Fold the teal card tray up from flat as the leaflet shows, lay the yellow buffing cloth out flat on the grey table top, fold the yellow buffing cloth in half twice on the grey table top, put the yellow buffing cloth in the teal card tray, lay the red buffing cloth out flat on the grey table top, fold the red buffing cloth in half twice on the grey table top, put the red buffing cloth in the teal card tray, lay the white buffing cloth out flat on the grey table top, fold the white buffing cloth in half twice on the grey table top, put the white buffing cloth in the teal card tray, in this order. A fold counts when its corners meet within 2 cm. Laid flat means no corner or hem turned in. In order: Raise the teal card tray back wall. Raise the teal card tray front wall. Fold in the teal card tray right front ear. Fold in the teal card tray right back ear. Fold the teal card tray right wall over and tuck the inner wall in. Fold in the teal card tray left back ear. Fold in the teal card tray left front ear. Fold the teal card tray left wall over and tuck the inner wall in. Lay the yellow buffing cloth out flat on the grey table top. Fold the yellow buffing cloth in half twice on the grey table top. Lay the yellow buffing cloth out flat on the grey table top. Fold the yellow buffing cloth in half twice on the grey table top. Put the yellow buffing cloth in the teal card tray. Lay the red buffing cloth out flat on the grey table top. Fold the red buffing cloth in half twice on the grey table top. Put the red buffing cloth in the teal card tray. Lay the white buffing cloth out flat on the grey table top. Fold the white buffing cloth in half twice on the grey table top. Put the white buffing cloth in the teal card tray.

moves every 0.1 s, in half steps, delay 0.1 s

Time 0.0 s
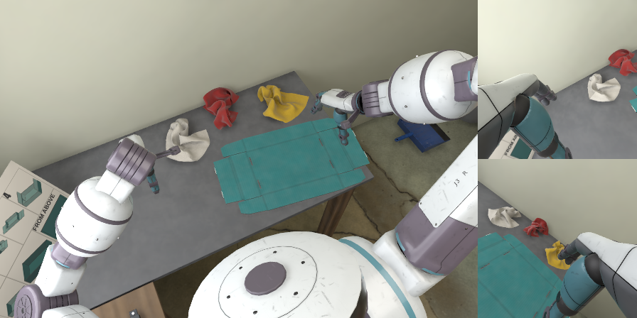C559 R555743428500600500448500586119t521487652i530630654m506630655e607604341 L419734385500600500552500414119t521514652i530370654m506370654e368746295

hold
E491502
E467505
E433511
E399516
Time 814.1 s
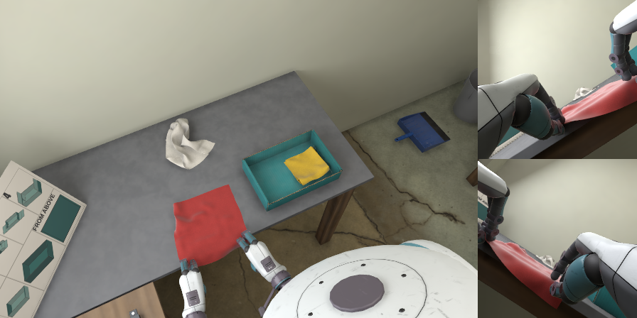C559 R488814357457564564464423553005t521545653i530571654m506571655e634785293 L444813338476564573519577439000t520452655i530437655m506438655e410761187

R501506507t500495500i500505500m500505500
R501508507t500499500i500501500m500501500
R500510504t500496500i500503500m500504500
R500514500t500499500i500501500m500501500
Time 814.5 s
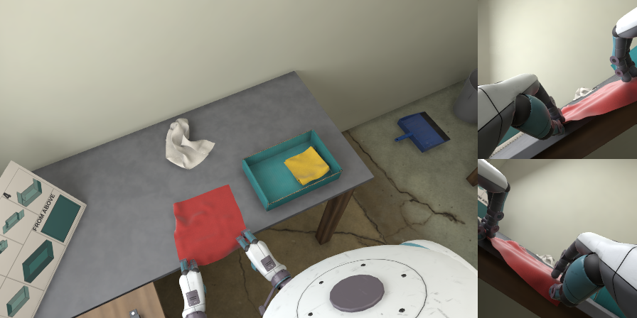C559 R488815358457564564464423553013t521542653i530575654m506575654e634785293 L444813338476564573519577439000t520452655i530437655m506438655e410761187

R500516500t500495500i500505500m500505500
R500518500t500493500i500508500m500507500
R500520500t500490500i500511500m500510500
R499520502t500489500i500513500m501512499
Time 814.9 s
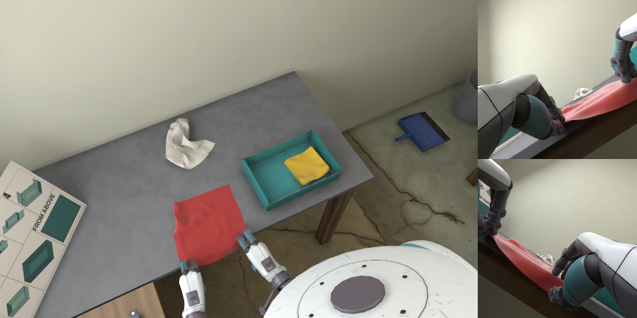C559 R488817358457563565465423552028t521535653i530583655m505584655e634785293 L444813338476564573519577439000t520452655i530437655m506438655e410761187

R499516502t500489500i500514499m501513499
R499514502t500489500i500514499m501513499
Rt500489500i499514499m500514499
R497502501t500498500i500498501m499498501
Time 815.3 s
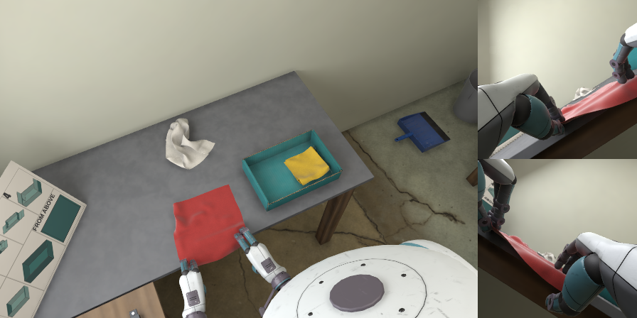C559 R488820358457564564464423553060t521521653i530601654m507601654e633786293 L444813338476564573519577439000t520452655i530437655m506438655e410761187

R498500504t501498500i500495501m499496501
R497500505t501496500i500498501m500498501
R498502508t500494500i500503500m500503500
R498502508t500498500i500501500m500501500
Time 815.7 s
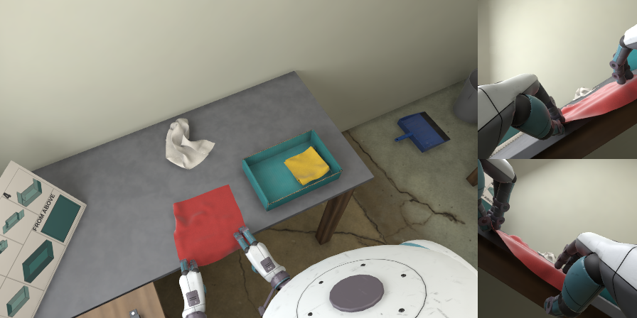C559 R487821359457564564464423553066t521515653i530602655m506602655e633786293 L444813338476564573520577439000t520452655i530437655m506438655e410761187

R499502506t500496500i500502500m500502500
R499502506t500498500
R496502507t500496500i500503500m500503500
R496502507
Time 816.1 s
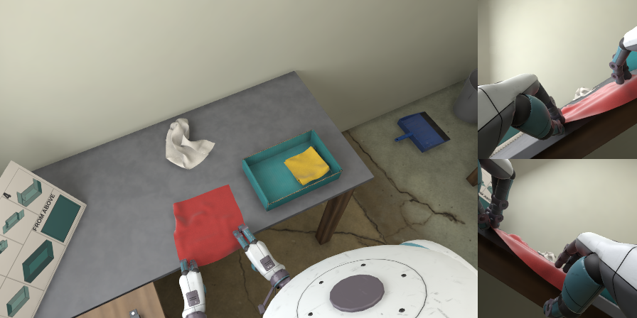C559 R487821360457564564464423553070t521513653i530603655m506603655e633786294 L444813338476564573519577439000t520452655i530437655m506438655e410761187

hold
hold
hold
hold
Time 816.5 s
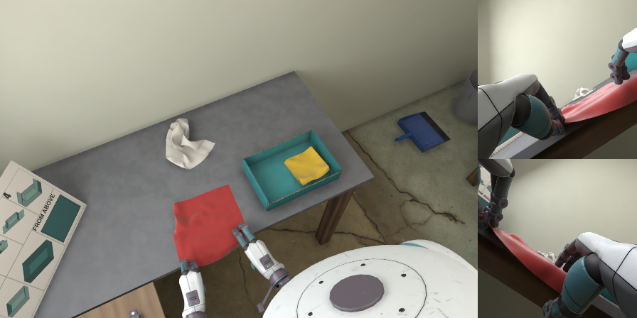C559 R487821361457564564464423553074t521511653i530605655m506605655e632786294 L444813338476564573519577439000t520452655i530437655m506438655e410761187

hold
hold
hold
hold
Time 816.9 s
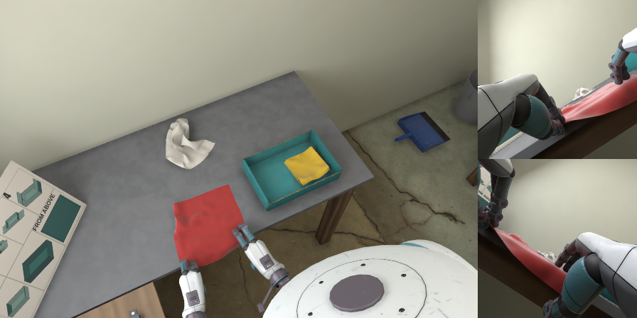C559 R487821361457564564464423553074t521511653i530605655m506605655e632786294 L444813338476564573519577439000t520452655i530437655m506438655e410761187

hold
hold
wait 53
R500504500498500499500
R502506501
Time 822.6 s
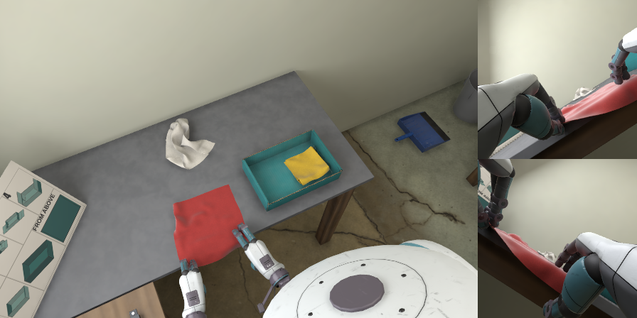C559 R487821361457564564464423553074t521511653i530605655m506605655e632786294 L444813338476564573519577439000t520452655i530437655m506438655e410761187

R502506501
hold
hold
hold
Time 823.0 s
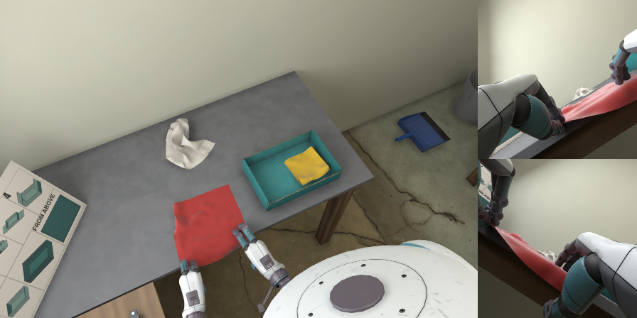C559 R487822361457564564464423553075t521511653i530606655m506607654e632786294 L444813338476564573519577439000t520452655i530437655m506438655e410761187

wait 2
R498502504
R496504507t500499500
R495504509
R498504508t500499500i500500499m500499500
R498504508t500499500
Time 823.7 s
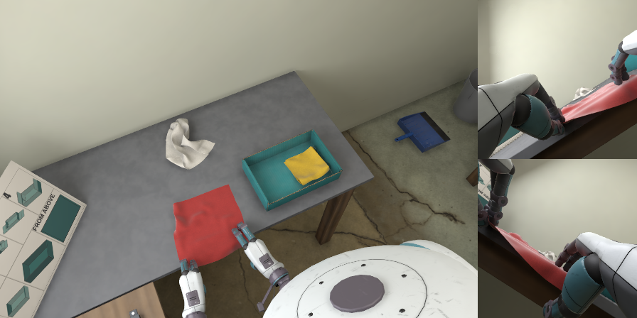C559 R486822362457564564464423553076t521510653i530606655m506607654e632787295 L444813338476564573519577439000t520452655i530437655m506438655e410761187

R497504510t500499500i500501500m500501500
R497502510t500499500
R497502510t500498500i500501501
R495502509t500499500
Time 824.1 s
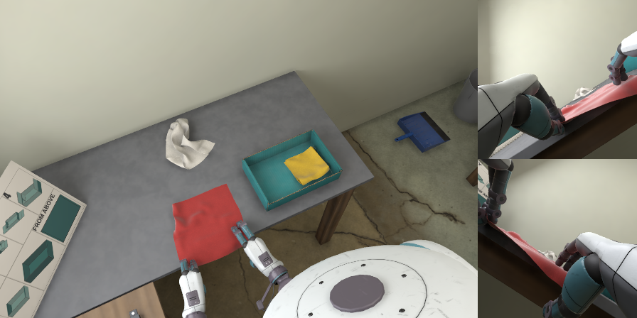C559 R486822363458564564464423553078t521509653i530608654m506608654e631787295 L444813338476564573519577439000t520452655i530437655m506438655e410761187

R496502507
hold
hold
R499502502i500499500m500499500
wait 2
Ri500499500
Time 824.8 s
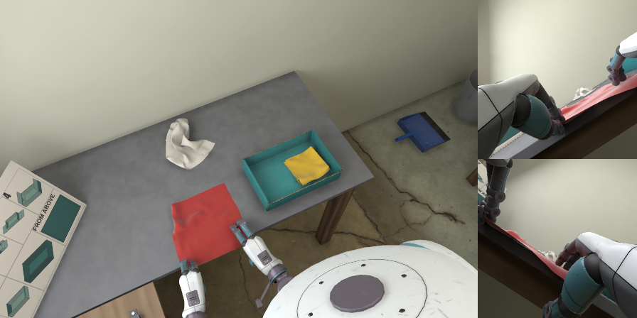C559 R485822365458564564464423553079t521508653i530608655m506608655e630787296 L444813338476564573519577439000t520452655i530437655m506438655e410761187

hold
hold
Ri500498500m500498501
hold
Rm500498500
hold
hold
hold
hold
hold
hold
hold
Rm500497500
hold
hold
hold
Ri500499499m500497499
hold
hold
hold
hold
Ri500499501
hold
Rm500498501
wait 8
Rm500498500
hold
hold
hold
hold
hold
hold
Ri499499500m500498499
hold
hold
Ri500499500
Rm500498500
hold
hold
Rm500498501
Ri501499501
hold
Ri501499500
hold
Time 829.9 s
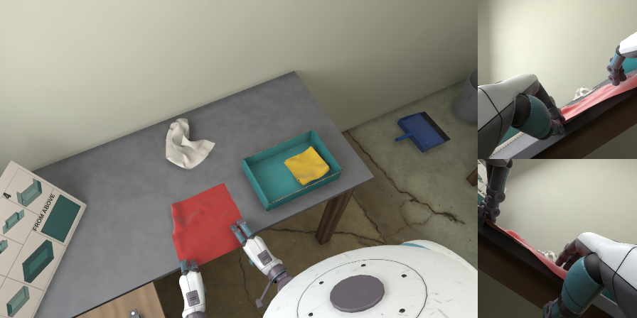C559 R485822365458564564464423553079t521508653i530608655m506608655e630787296 L444813338476564573519577439000t520452655i530437655m506438655e410761187

hold
Ri500499500m500499500
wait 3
Ri499499500
hold
hold
R497494501t500501500i500499500
R493490501497500501500t501504500i500497500m500498500
R490486501t500499500i500501500m500500499
R491486500t500503500i500498500m500498500
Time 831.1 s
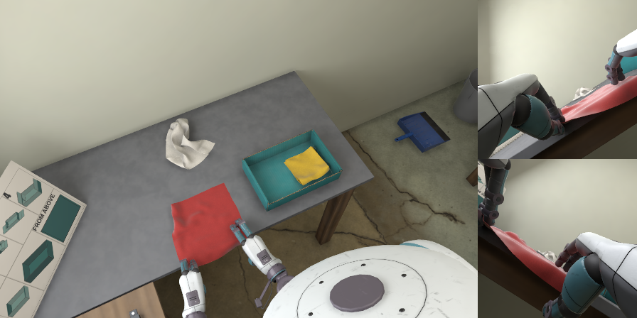C559 R484821365457565563465424554076t521510653i530606655m506607655e630787296 L444813338476564573519577439000t520452655i530437655m506438655e410761187

R495488497t500500499i500499500
R498492495t500504500i500496500m500495500
R500494496t500504500i500496500m500495500
R499494497t500505500i500495500m500495500
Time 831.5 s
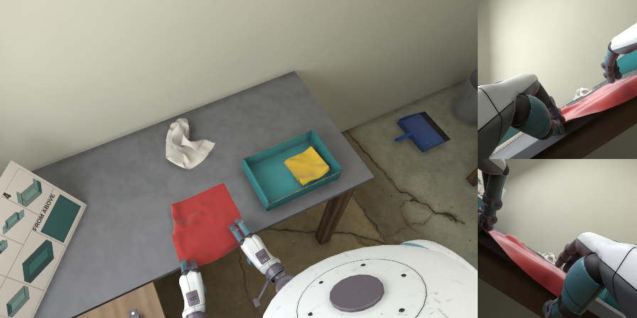C559 R484818364457565563464424554071t521512653i530604655m506603654e629788295 L444813338476564573519577439000t520452655i530437655m506438655e410761187

R499494497t500504500i500495500m500495500
R502494496t500504500i500495500m500495500
R503494495t500504500i500495500m500495500
R503494495t500505500i500495500m500495500
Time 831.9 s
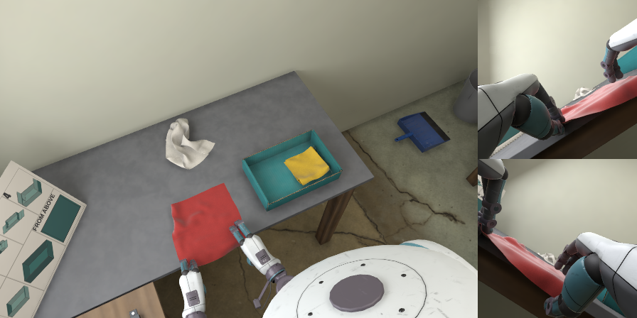C559 R484817363457565563465424554059t522518653i529598655m506597654e630788295 L444813338476564573519577439000t520452655i530437655m506438655e410761187

R501494494i500495500m500495500
R500494496t500505500i500495500m500495500
R502496496i500494500m500495500
R502496496t500505500i500494500m500495500
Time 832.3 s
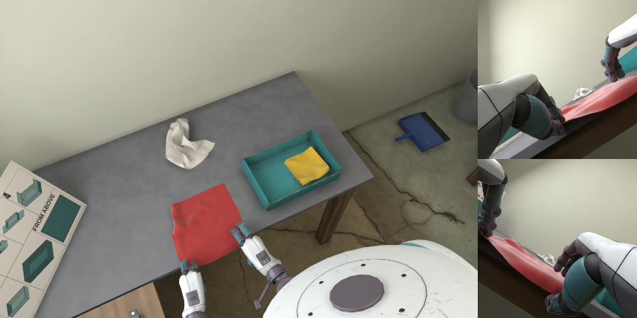C559 R484816362457565563465424554048t522523653i529591655m506590654e630787294 L444813338476564573519577439000t520452655i530437655m506438655e410761187

R504496497t500507500i500494500m500495500
R504496497t500505500i500494500m500495500
R503496495t500504500i500494500m500495500
R503496495t500505500i500494500m500495500
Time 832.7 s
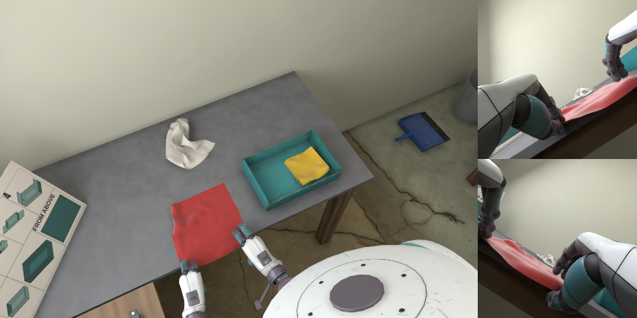C559 R485815361457565563465424554034t522529653i529583655m506584654e631787294 L444813338476564573519577439000t520452655i530437655m506438655e410761187

R503496495i500495500m500495500
R502496496t499505500i500495500m500495500
R502496496t499505500i500495500m500495500
R502498496t500506500i501495500m500495500
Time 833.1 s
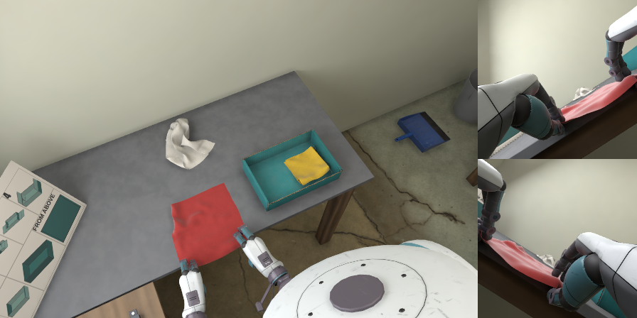C559 R485814360457565563465424554022t521535653i529577655m506577655e632787293 L444813338476564573519577439000t520452655i530437655m506438655e410761187

R502498496t500505500i501495500m500495500
R502498496t500505500i500495500m500495500
R502498496t500505500i500494500m500495500
Rt500505500i500493500m500495500
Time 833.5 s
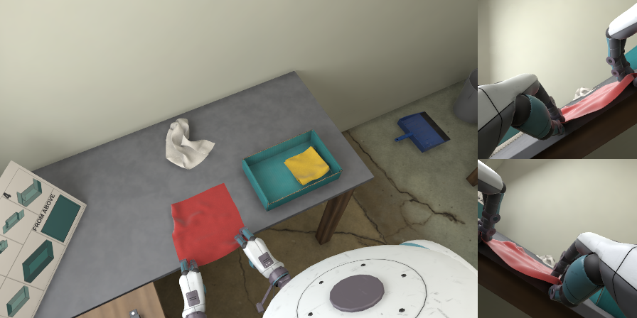C559 R486813360457565563465424554009t521541653i530570655m506571655e632786293 L444813338476564573519577439000t520452655i530437655m506438655e410761187

R501500498t500505500i500493500m500495500
Rt500506500i500493499m500495500
Rt500507500m500494500
Rt500508499m500495499
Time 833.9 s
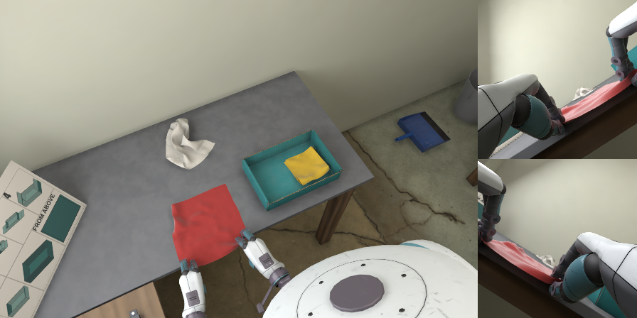C559 R486813359457565563465424554000t522545654i530565656m506565655e633786292 L444813338476564573519577439000t520452655i530437655m506438655e410761187

Rt500506498i499495498m500498499
Rt500510497i499492497m500496498
Rt501514496i499491497m500495498
Rt501516495i499491497
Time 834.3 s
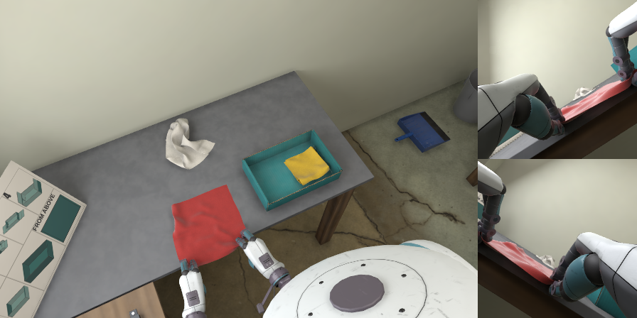C559 R486813359457565563465424554000t521544655i530562655m506564655e633786292 L444813338476564573519577439000t520452655i530437655m506438655e410761187

hold
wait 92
R497494505498500499500 L496494507496500498500
R494486511496500495500 L493484512493500496500
R488476518492500493500m501496498 L490472522489500494500
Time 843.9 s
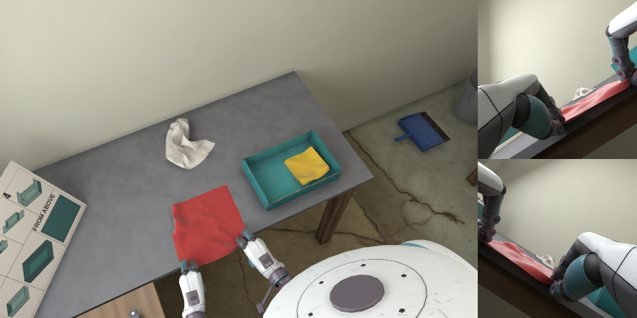C559 R486813359457565563464424554000t521545654i529563655m505563655e633786293 L444813339477565573520576438000t519452655i530437655m506438655e410761187

R483466523490500490500e485504528 L487466527487500495500
R484460525490500490500t501515496i500492497 L486460529485500494500
R483458532490500490500t501513497i500495498m500499499 L486462529485500494500
R484464525489500492500t501514496i500494498m500498499 L489464528487500495500
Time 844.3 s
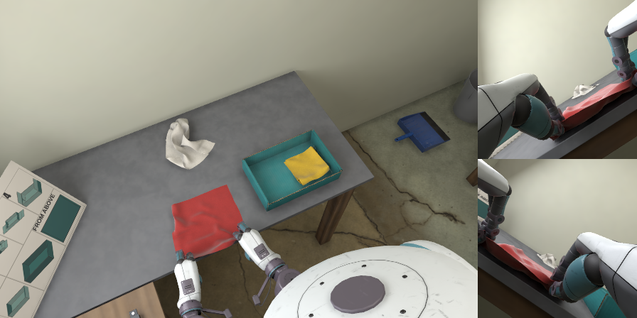C559 R483805364462572558459431560000t521544655i529561654m506561654e628787299 L442805344479573565523569431000t519452655i530437655m506438655e404758192

R484464525490500493500 L489462528489500496500
R486464526492500493500t501513496i500495498m500498499e479502548 L487462527489500496500e468482535
R486464529491500495500t501511497i500495498m500499499 L486464529490502497500
R486462529489500494500 L486466531490502497500
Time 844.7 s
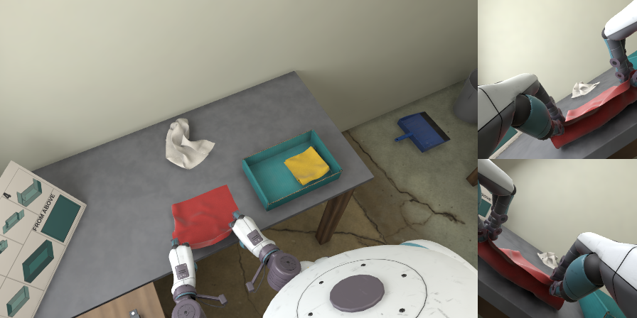C559 R480798370466578553456437564000t521544655i530561654m506562654e623788309 L439798350482579559525562425000t520452655i530437655m506438655e398754199

R485462528490500493500 L484466530490500497500
R486462526492500493500 L483464527489500496500
R486464526491500495500e471496550 L485464528489500496500
R487464527489500494500 L485462528490500497500
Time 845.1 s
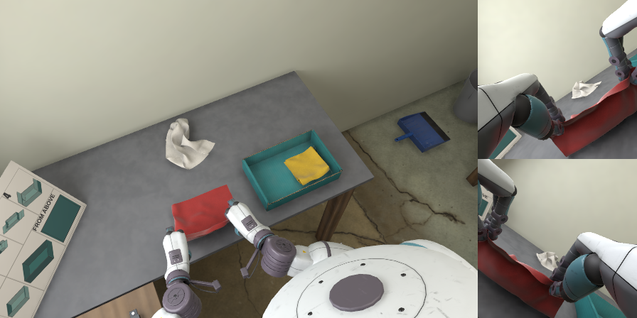C559 R477791375470582548453443568000t521544655i530561654m506562654e617788318 L436791356484583553526555421000t520452654i530437655m506438655e393751206

R486464531490500493500 L486464529490500497500e475478539
R486464531492500493500 L486464529490500497500
R486464529491500495500t501513497m500498500 L487464527491500495500
R487464527491500495500t501512497 L486466526491500495500
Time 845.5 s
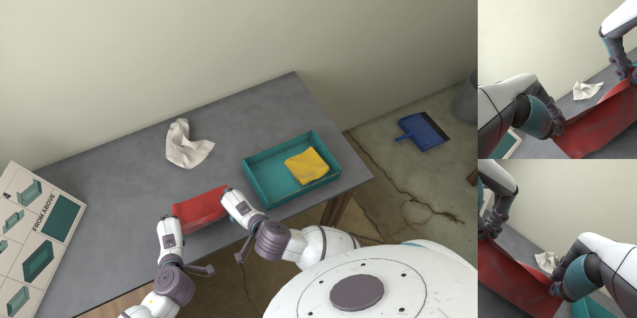C559 R474784381473586543451449571000t521544655i530561654m506562654e612787326 L433784361485587548527550418000t520451654i530437655m506438655e390748213

R485464528493500496500t501511497 L485464528492500498500
R485466528493500496500m500499499 L486466531492500498500
R484466530493500496500 L486466531492500498500
R486464531496500495500e464486544 L486466531495500497500e484478537
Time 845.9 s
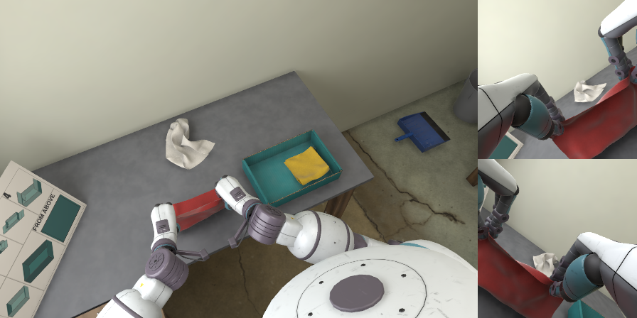C559 R472777386476589538450455574000t521544655i530561654m506561655e604786333 L431777367487590542528544415000t519451654i530437655m506438655e387745220

R484464530496500495500 L486466531495500497500
R485464528493500496500 L486466531492500498500
R486466526493500496500 L486464531492500498500
R487464527493500496500 L486464529494500499500
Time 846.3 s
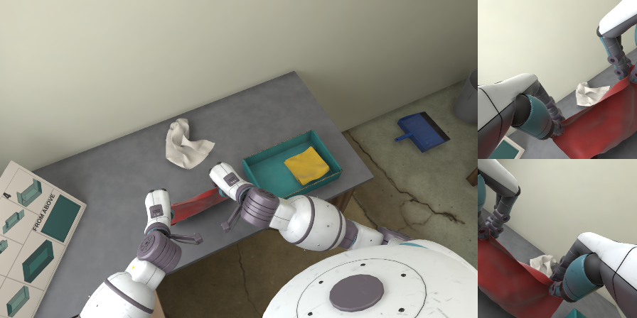C559 R468769393479592534448460576000t521544655i530561654m506562654e594783344 L427769374489592537529539412000t519451654i530437655m506438655e383740231

R485464528495500497500 L485464528495500497500
R484464530495500497500 L486466531493500496500
R485466533494500494500 L487466532492502498500
R483468532493500496500t501512497e463476539 L486468531494500499500
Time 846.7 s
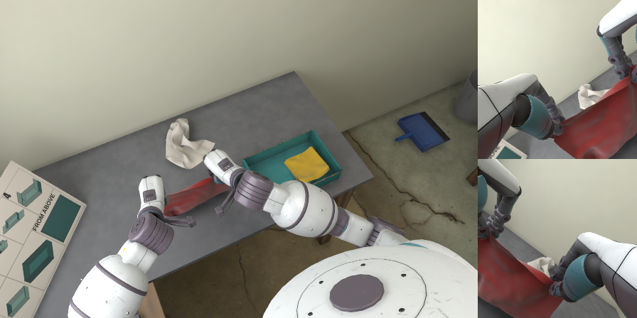C559 R465763398481593530447464577000t521544655i530561654m506562654e588780349 L425763379491594533530535411000t519451654i530437655m506438655e382737236

R483470532495500497500 L483468532494500499500
R483470532495500497500 L483470532495500497500e492478536
R480470532495500497500 L483470532495500497500
R480472532496500495500 L482472533494500499500
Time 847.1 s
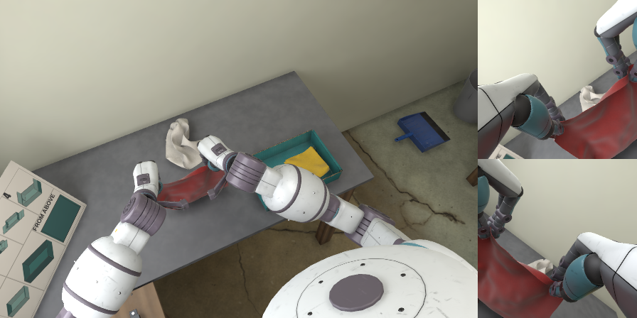C559 R462755406484595526446470579000t521544655i530561654m506562654e578775358 L421756387492596528530529409000t520451654i530437655m506438655e381732246

R482472533496500495500 L484472534494500499500
R485472533495500497500 L483472536495500497500
R485474533495500497500 L483472536495500497500
R484474534495500497500 L484470534494500499500
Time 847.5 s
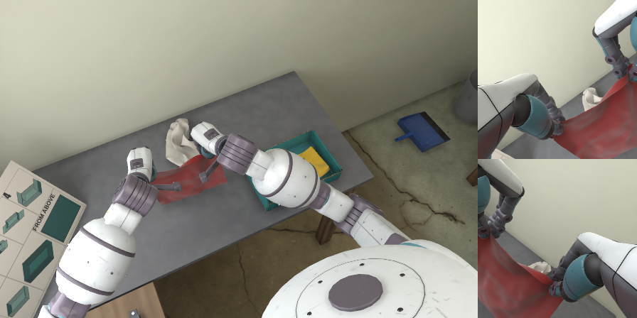C559 R458750412487597522446474580000t521544655i530561654m506562654e571770364 L417750394494597524530525408000t520451654i530437655m506438655e381729255

R485474535495500497500 L485474533494500499500
R486478529496500498500 L486480526
R489484519496500498500 L489484519498500499500
R493492508 L495492509498500499500
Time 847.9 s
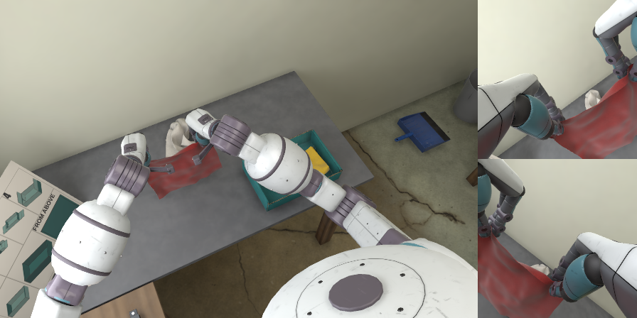C559 R455745419489598519445478581000t521544655i530561654m506562654e565765368 L414745400495598520530521407000t520451654i530437655m506438655e381726261

L498496504
R500500500
hold
hold
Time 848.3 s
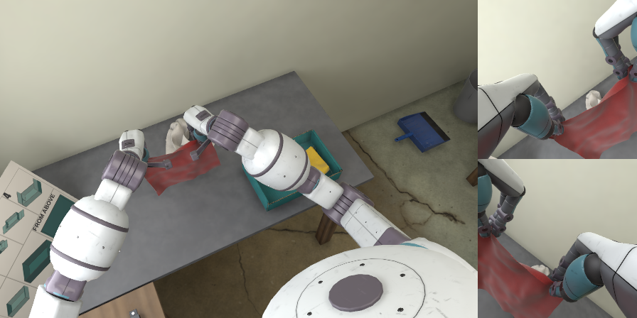C559 R454744420489598518445479581000t521544655i530561654m506562654e565765368 L414745401495598520530520407000t520451654i530437655m506438655e381726262

hold
hold
hold
hold
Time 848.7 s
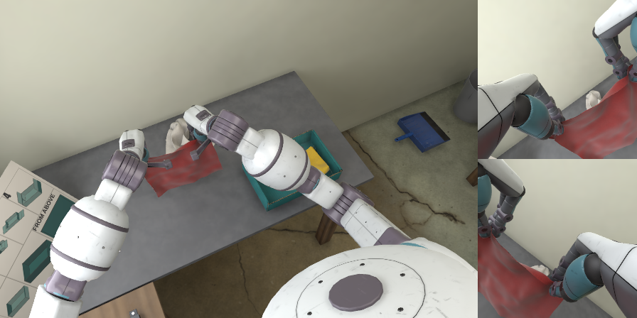C559 R454744420489598518445479581000t521544655i530561654m506562654e565765368 L414745401495598520530520407000t520451654i530437655m506438655e381726262

hold
hold
hold
hold
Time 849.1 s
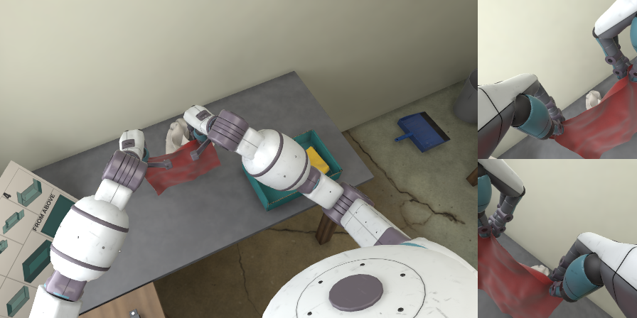C559 R454744420489598518445479581000t521544655i530561654m506562654e565765368 L414745401495598520530520407000t520451654i530437655m506438655e381726262

hold
hold
hold
hold
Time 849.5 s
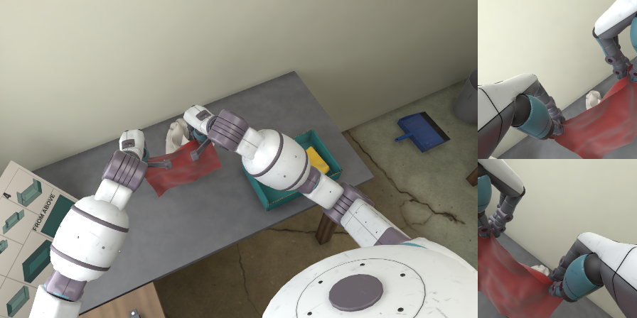C559 R454744420489598518445479581000t521544655i530561654m506562654e565765368 L414745401495598520530520407000t520451654i530437655m506438655e381726262

hold
hold
hold
hold
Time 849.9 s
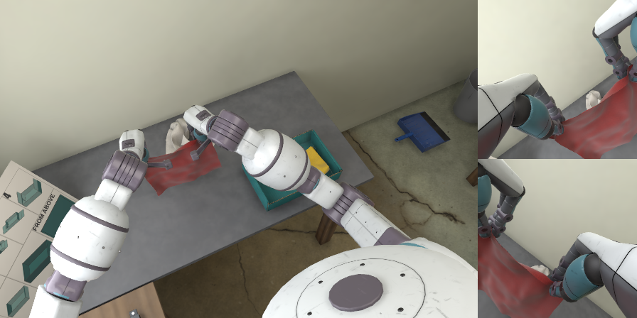C559 R454744420489598518445479581000t521544655i530561654m506562654e565765368 L414745401495598520530520407000t520451654i530437655m506438655e381726262

hold
R499504506 L497504505e499492502
R497508514 L493508512
R495514522498502499500 L488512518497500501500
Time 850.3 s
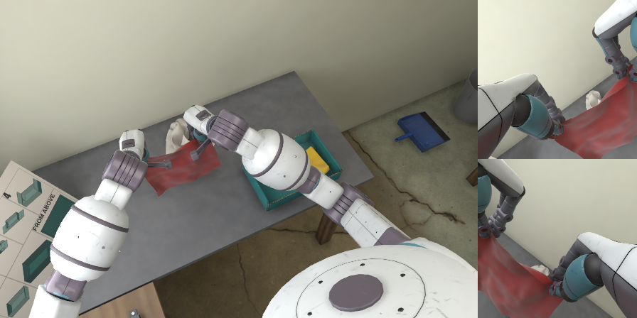C559 R454745420489598518445479581000t521544655i530561654m506562654e565764368 L414745401495598520530520407000t520451654i530437655m506438655e381725263

R491520529496502498500 L488520523
R489518533496500498500 L486520526497500501500
R490518531496500500500 L485520524497500501500
R491520525 L489520521497500501500
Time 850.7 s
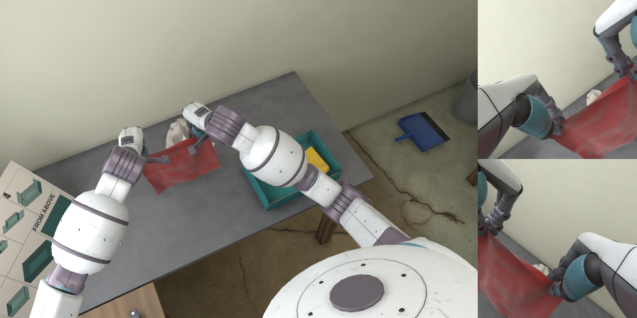C559 R453748425491598516445482582000t521544655i530561654m506562654e564764369 L411748406495598518530519406000t520451654i530437655m506438655e382726265

R493524517 L491522516
R500528504 L497526505
R506528494502500501500e521512491 L502526492504500502500
R510524482504500502500 L508524481
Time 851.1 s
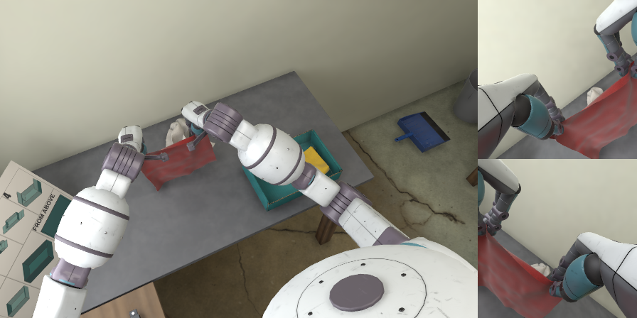C559 R451753429490598515445483582000t521544655i530561654m506562654e564764368 L409753409495599516530517406000t520451654i530437655m506438655e384727268

R513518473505500503500 L512518474505500503500
R514514466505500503500 L514516469506500501500
R515514467505500503500 L515514467506500501500
R516514470505500503500 L515514467506500501500
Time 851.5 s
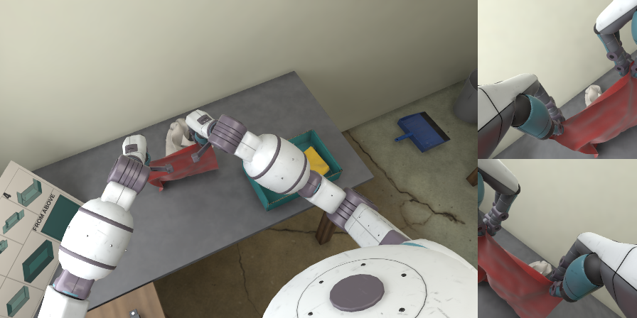C559 R454757424489598518446479581000t521544655i530561654m506562654e569768365 L412757404493598520530521407000t520451654i530437655m506438655e384731262

R516518470504500505500 L516518470505500503500e495510468
R515518472504500505500 L515522472504500502500
R514522474504500502500 L513522473504500502500
R513522475504500502500 L513522473504500500500
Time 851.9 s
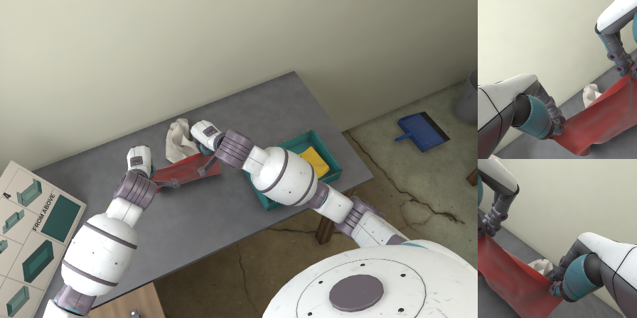C559 R457761418486597521447474581000t521544655i530561654m506562654e575773360 L415761398492597524530525408000t520451654i530437655m506438655e383733255

R513524475504500502500 L513524473504500500500
R513526473504500502500 L512524474504500500500
R513524473504500502500 L513524475504500502500
R513526473504500502500e529512480 L513524475505500503500
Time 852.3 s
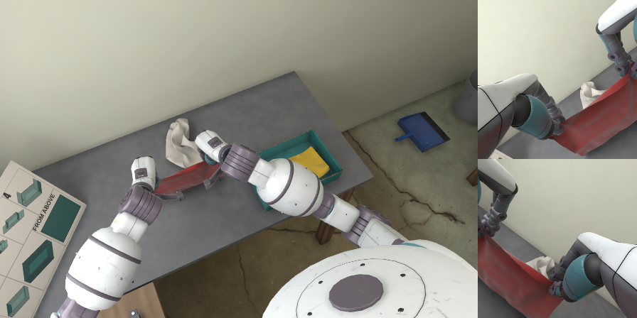C559 R459765413484596524447471580000t521544655i530561654m506562654e580777355 L417766392491596527530528409000t520451654i530437655m506438655e383737248

R512524477504500502500 L513526475
R512526477504500502500 L512526474504500502500
R512528477 L511526476
R511528476502500501500 L511526476502502501500
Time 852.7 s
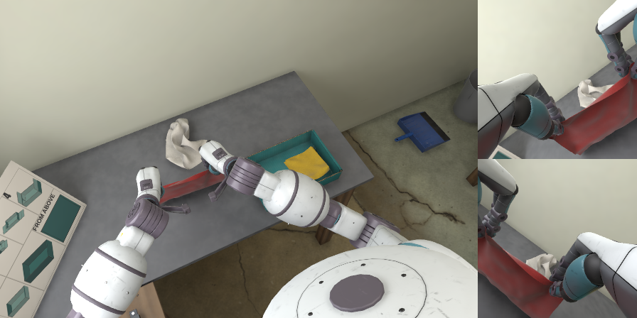C559 R462770408483595527448468579000t521544655i530561654m506562654e586780350 L420771387490595530529532410000t520451654i530437655m506438655e384740242

R511524476504500502500 L512524477503502499500e502506476
R513526475 L511526476503500499500
R513528475502500501500 L508526477504500502500
R512528477501500503500 L511528476504500502500
